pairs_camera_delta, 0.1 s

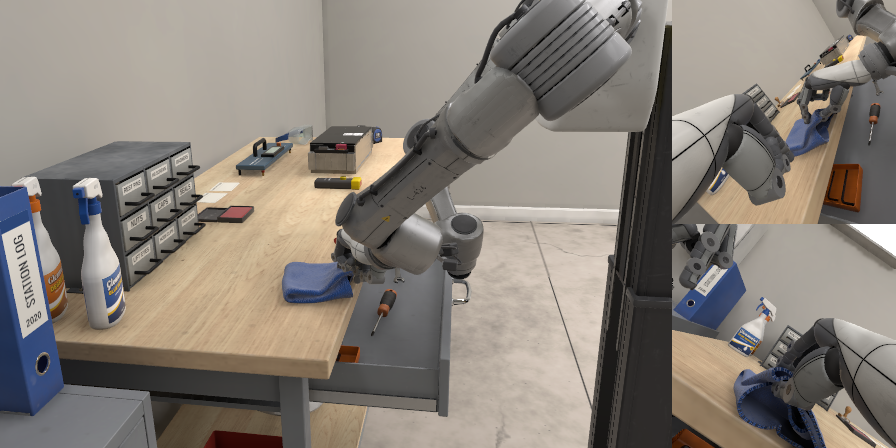R 23 81 1249, -75 63 22, -66 -71 -23, 3, tips 17 42 133, 25 62 136, 6 60 135, -11 46 60. L 36 92 1086, -18 71 68, 39 69 -61, 0, tips 23 -48 87, 19 -52 135, 7 -47 80, -11 -43 71. Camera 688, -3 -95 -32

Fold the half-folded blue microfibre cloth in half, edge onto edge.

R: position x=-5 y=-10 z=-7 rotation rx=+0.0 ry=+1.5 rz=-1.2 grip=-3 thumb thumb_x=+0 thumb_y=+3 thumb_z=-1 index index_x=+0 index_y=-3 index_z=-1 middle middle_x=+0 middle_y=-2 middle_z=-1 ring ring_x=+0 ring_y=+0 ring_z=+1 | L: thumb thumb_x=+0 thumb_y=+0 thumb_z=+0 index index_x=+0 index_y=+0 index_z=+0 middle middle_x=+0 middle_y=+0 middle_z=+0 ring ring_x=+0 ring_y=+0 ring_z=+0
